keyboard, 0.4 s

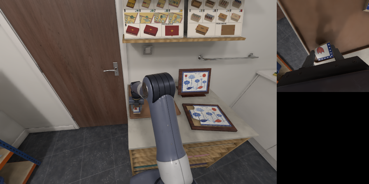R -13 626 548, 0 100 -1, 100 0 3, 56. Base. Camera 1492, 0 63 77, 100 0 0

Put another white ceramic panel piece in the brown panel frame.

> d12 r12 e10 x10
